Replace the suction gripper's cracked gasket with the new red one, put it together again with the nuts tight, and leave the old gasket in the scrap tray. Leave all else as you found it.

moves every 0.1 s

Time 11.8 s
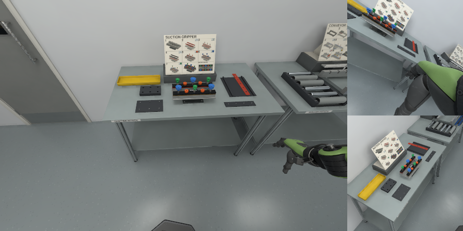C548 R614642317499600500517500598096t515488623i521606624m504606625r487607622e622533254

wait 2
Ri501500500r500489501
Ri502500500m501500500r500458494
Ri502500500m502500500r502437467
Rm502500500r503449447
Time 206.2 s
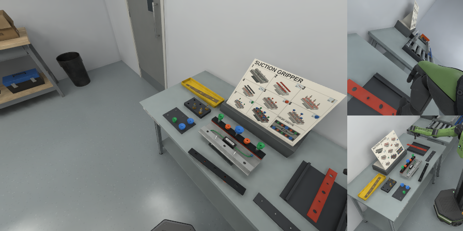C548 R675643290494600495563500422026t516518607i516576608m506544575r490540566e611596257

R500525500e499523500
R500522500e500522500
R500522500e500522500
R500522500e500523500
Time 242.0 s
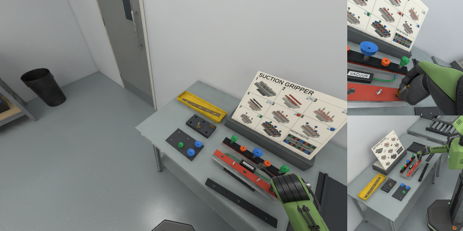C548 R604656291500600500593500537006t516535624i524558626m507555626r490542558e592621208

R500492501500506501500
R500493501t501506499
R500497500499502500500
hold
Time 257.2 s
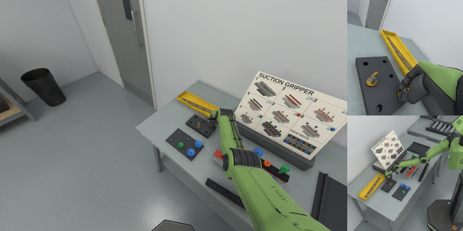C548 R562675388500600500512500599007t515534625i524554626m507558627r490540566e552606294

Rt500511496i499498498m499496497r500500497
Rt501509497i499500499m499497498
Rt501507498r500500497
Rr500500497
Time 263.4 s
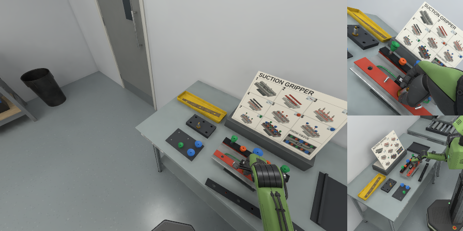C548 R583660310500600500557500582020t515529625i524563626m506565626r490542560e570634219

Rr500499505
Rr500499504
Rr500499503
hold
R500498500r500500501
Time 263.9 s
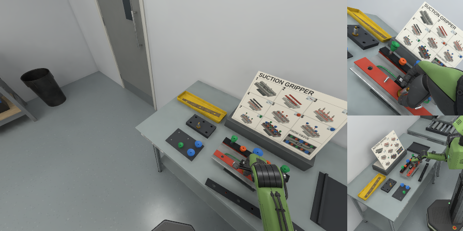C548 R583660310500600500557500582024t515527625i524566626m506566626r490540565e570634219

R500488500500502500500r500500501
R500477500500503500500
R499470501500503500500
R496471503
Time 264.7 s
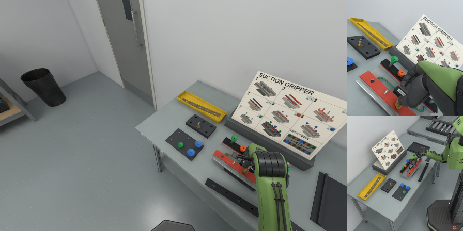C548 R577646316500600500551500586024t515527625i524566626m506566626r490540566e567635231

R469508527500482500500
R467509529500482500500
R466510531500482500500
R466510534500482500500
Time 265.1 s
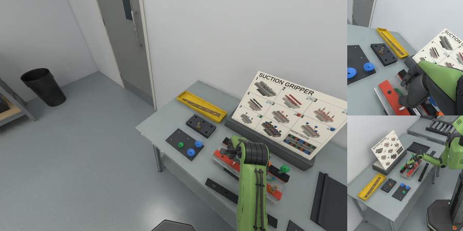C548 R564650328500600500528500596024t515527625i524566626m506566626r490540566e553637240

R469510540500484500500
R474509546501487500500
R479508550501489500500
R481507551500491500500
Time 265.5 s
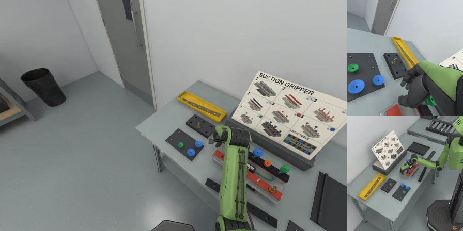C548 R554654346500600500508500600024t515527625i524566626m506566626r490540566e544634255

R483506551500493501500
R483506551501494500500
R483507552501494500500
R483507551501495500500
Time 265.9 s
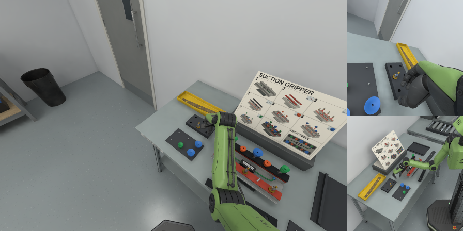C548 R547657367500600499497501600024t515527625i524566626m506566626r490540566e541625273

R485507547501496500500
R487508541501497500500
R491512531
R494518521
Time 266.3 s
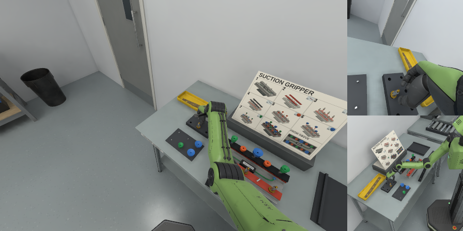C548 R541661384500600499492501600024t515527625i524566626m506566626r490540566e541614287

R498526510
R500530504
R501529500
R501521500500501500500
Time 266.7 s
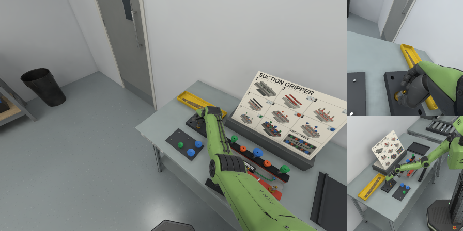C548 R540672387500600500493500600024t515527625i524566626m506566626r490540566e542610291

R501511500
R500504500
hold
hold
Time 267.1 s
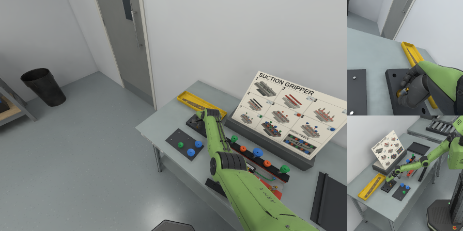C548 R540675387500600499493501600024t515527625i524566626m506566626r490540566e542609292

Rt500507500i500494500m500494500
hold
Rt500507499i500494499m500494499
Rt500506499i500494499m500493499
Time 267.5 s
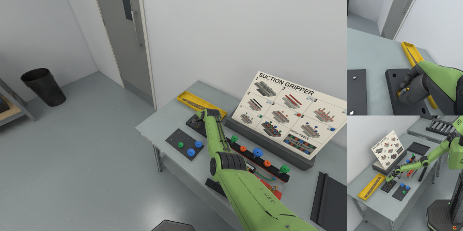C548 R540675387500600499493501600011t515534625i524560625m506560626r490540566e542609292

Rt500506500i500495500
Rt500499500m500499500
Ri500495500
R500500500t500505499i500499500m500498499
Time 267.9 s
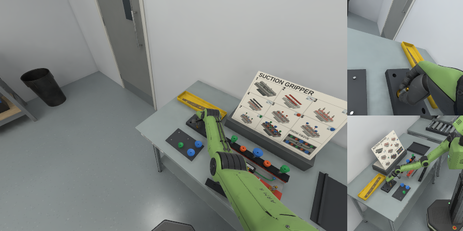C548 R540675387500600500493500600008t515533625i524555626m506558626r490540566e542609292

Rt501510498i499498499m500496499r500500499
Rr500500497
hold
Rt501507498m500496498r500500497
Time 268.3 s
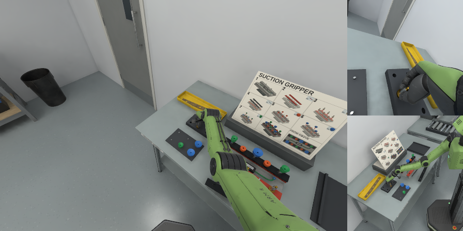C548 R540675387500600500493501600006t515536625i524556626m506558626r490540563e542609292

Rr500500497
hold
hold
R500494500r500501499
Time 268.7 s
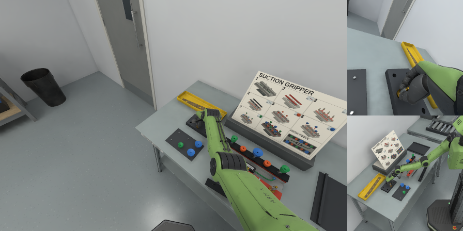C548 R540675387500600499493501600006t515536625i524556626m506558626r490541561e542609292

R500487500
R500480500
R500477498
R503475490501500500500i499497499m500495498r500500499
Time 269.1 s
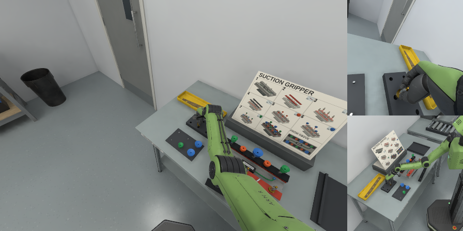C548 R541666386500600500493500600006t515536625i524556626m506558626r490541560e542611290

R507475478t500508498i499496499
R512480464500502500500t500509498m500494498r500501498
R515483453499504500500
R517488447499505500500t501509497
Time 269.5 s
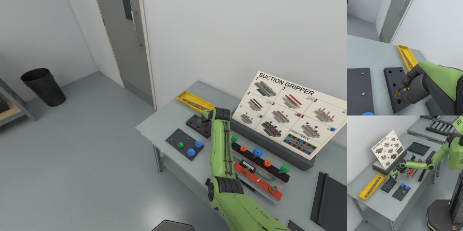C548 R546658371500600500497500600006t515536625i523556626m507558626r490542558e541622277

R517489446499506500500m499494497
R517490445499507500500
R518489446499508500500
R518490447499509500500
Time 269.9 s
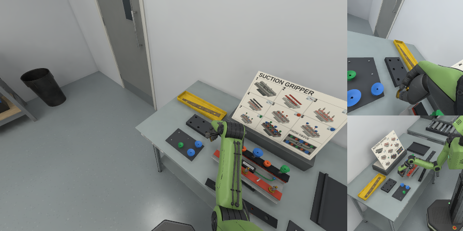C548 R552654348500600501507499600005t515536625i523556626m506557626r490542558e542632259

R518491449499509500500
R518493456499510500500
R519496466499510500500
R516502478499508500500
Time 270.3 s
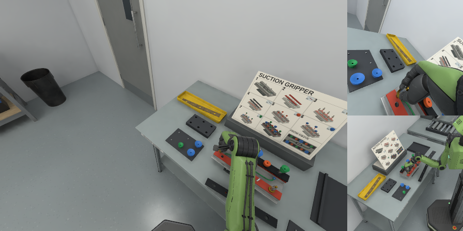C548 R560651332500600500520500598005t515536625i523556626m506557626r490542558e547637245

R511506488500505500500
R506505495
R502502498
R500500500499500500500
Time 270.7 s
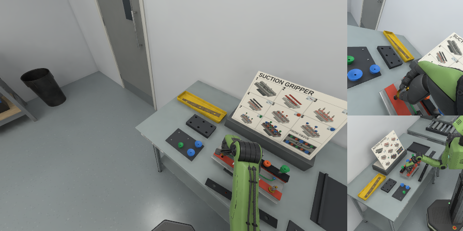C548 R562653330500600500523500597005t515536625i523556626m506557626r490542558e550637241

hold
R500500501500500500500
hold
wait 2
R500501500
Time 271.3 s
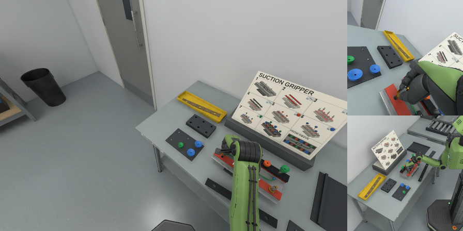C548 R562653330500600500523500597005t515536625i523556626m506557626r490542558e550637241

R499502500
R499504500500499500500
R499504500t500508498r500500499
R500504500
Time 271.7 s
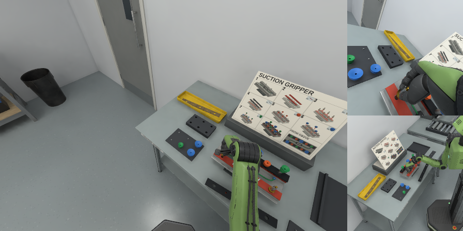C548 R561654330500600500523500597006t515536625i523556626m506557626r490542558e549637240

R500504500
R500505499
R500506499
R500506499
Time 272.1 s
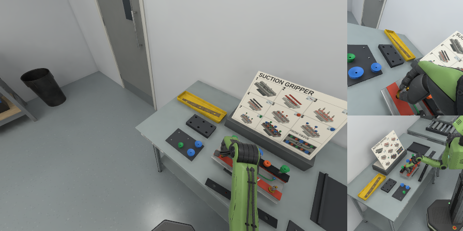C548 R561656330500600500523500597006t515536625i523555626m506557626r490542557e549638239

R500506499
R500506500t500508498i500497499m500495498
R500506500t500507498i500498499m500496498r500500501
R500505500r500499502
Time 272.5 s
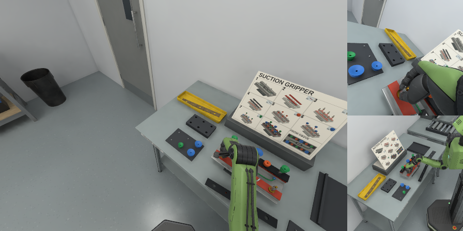C548 R561659329500600500523500597006t514535625i524555626m506557626r490542557e549638238

R500503500
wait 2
Rt500504499i500499500m500498499
Rt500501500i500499500m500499500
Rt500499500i500501500m500501500
Rt500497500i500503500m500503500
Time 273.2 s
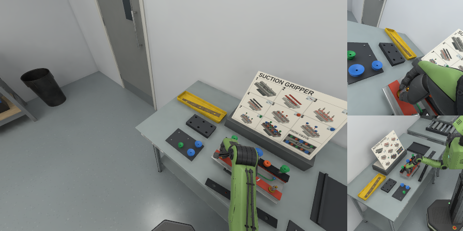C548 R561660329500600500523500597007t514534625i524555626m506558626r490541559e549638238

Rt500496500i500505500m500504500
Rt500493500i500508500m500507500r500500501
Rt501487499i500515500m500514500r500499504
Rt501486499i500516500m500514500r500499505
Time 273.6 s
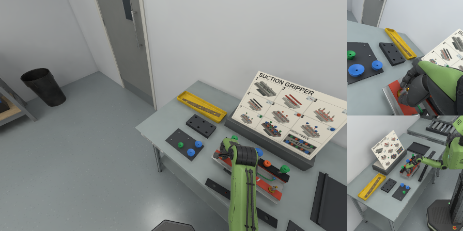C548 R561660329500600500523500597024t514527625i524565625m506566626r490541560e549638238

Rt501490499r500499505
hold
Rt500499500r500500502
hold
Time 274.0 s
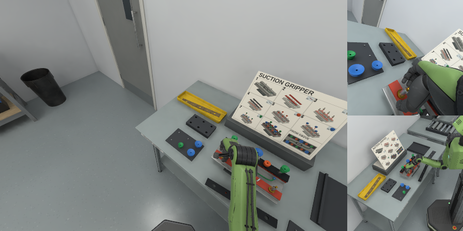C548 R561660329500600500523500597044t515517624i524576625m506576626r490540565e549638238

R500495500
R500483500
R500473499
R501468498500501500500
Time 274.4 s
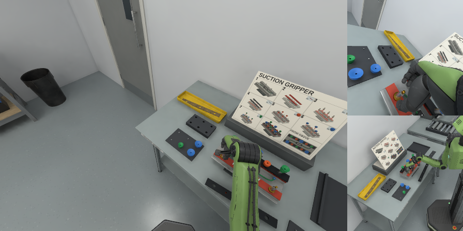C548 R561652329500600500523500597044t515517624i524576625m506576626r490540566e549637240

R502473492500502500500
R504484485500503500500
R506500475499505500500
R509514466499507500500
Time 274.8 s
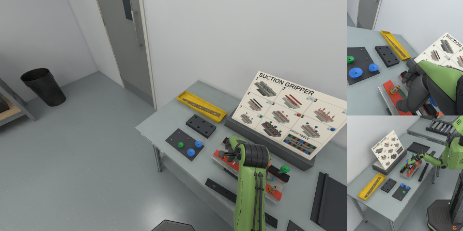C548 R563648322500600500528500596044t515517624i524576625m506576626r490540566e552637238

R511524458500508500500
R511530455500508500500
R512531453500507500500
R512532453500506500500
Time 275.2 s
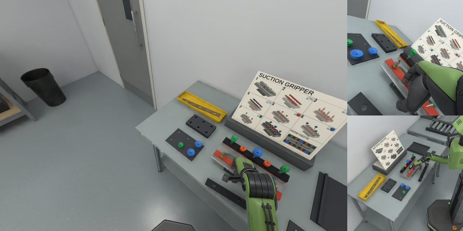C548 R568660303500600500538500592044t515517624i524576625m506576626r490540566e558636214

R512531455500504500500
R511530457500503501500
R510525464501505503500
R508517474503507505500
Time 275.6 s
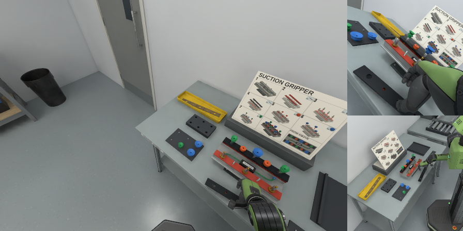C548 R572671287497600501544500590044t515517624i524576625m506576626r490540566e566627192

R505510486504509507500
R503504494504510507500
R501501499503509506500
R501500500
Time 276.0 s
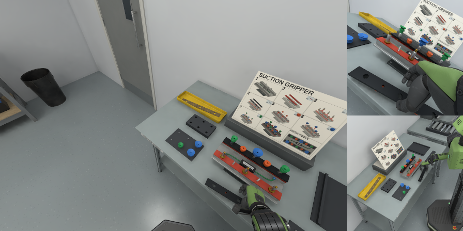C548 R573673284489599507555500583044t515517624i524576625m506576626r490540566e570623186

R500500500
R500500500500500500500
hold
R500504500
R500512501
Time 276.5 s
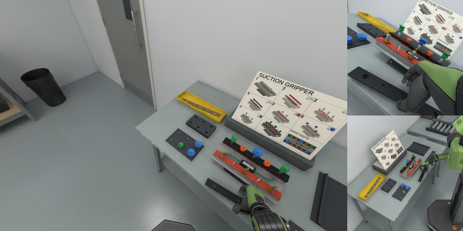C548 R573674284489599508555500583044t515517624i524576625m506576626r490540566e570623186

R499518501500499501500
R499519501
R500514500
R500507500
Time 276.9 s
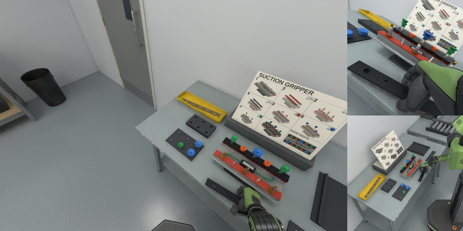C548 R573681285488599508555500584044t515517624i524576625m506576626r490540566e567624186

hold
R500500500501500500500
hold
hold
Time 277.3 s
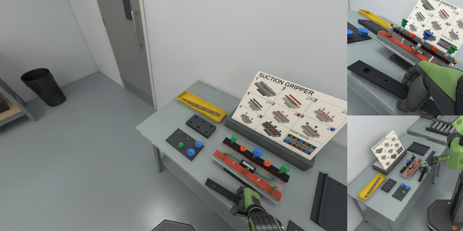C548 R573681285487599508555500584044t515517624i524576625m506576626r490540566e567624186

hold
Rt500505500i500495500m500494500
hold
Rt500505500i500495500m500494500
Rt500504500i500495500m500494500
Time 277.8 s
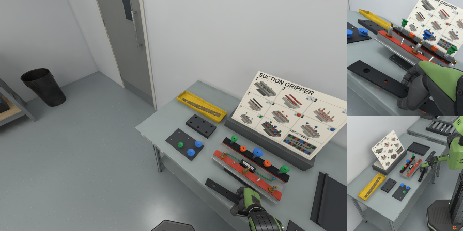C548 R573681285487599508555500584033t515522624i524571625m506570626r490540566e567624186

Rt500504500i500495500m500499500
Rt500499500i500494500
Rt500505499i499498499m500496498
Rt501516496i499493498m500490497r500500498
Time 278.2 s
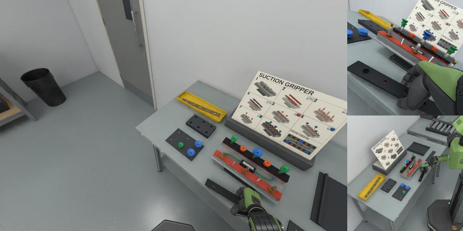C548 R573681285488599508555500584031t515522624i524568625m506568625r490540566e567624186

Rt502527492i498489496m500486495r500500497
Rt503529491i498487497m499486495
Rt503529491m499486495r500500497
Ri498487497r500500497
